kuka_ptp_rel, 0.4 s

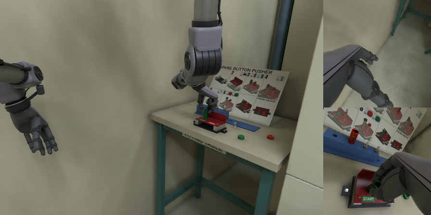R joints 2 5 72 -33 -70 91, 413 -409 938, 1 1 -100, 16 -99 -1, 13, tips 15 31 124, 21 59 125, 5 60 125, -12 43 55, -28 40 51. L joints -39 6 114 21 -70 8, 129 230 934, -52 -32 -79, -84 1 54, 96, tips 15 12 123, 26 -105 124, 5 -106 125, -16 -106 122, -40 -102 103. Torso joints 730. Base. Camera -488 -38 1253, 94 -15 -30, -16 -99 1

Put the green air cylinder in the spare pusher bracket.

R: PTP_REL {A1 16.76, A2 0.41, A3 -20.51, A4 11.59, A5 -21.92, A6 38.63}
R: GRIP(0.0)
R: SET_thumb({thumb_x -0.9, thumb_y -4.3, thumb_z 2.0})
R: SET_index({index_x 0.0, index_y 1.9, index_z 0.4})
R: SET_middle({middle_x 0.0, middle_y 2.1, middle_z 1.3})
L: PTP_REL {A1 -0.01, A2 0.14, A3 0.01, A4 0.08, A5 0.02, A6 0.07}
